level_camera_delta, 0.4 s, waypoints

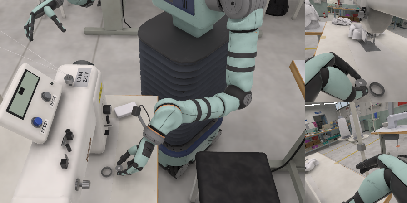R -323 503 722, 36 52 -78, -90 -3 -44, 81, tips 13 -10 103, 18 89 104, 3 89 105. L -85 708 373, -76 65 -7, -9 0 100, 7, tips 14 -27 104, 13 -56 106, 5 -37 56. Camera 1491, 1 75 66, 100 -1 0

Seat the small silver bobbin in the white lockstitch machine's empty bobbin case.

R500500500500500500500 L472505501500500500493t500495499i501506498m500500500
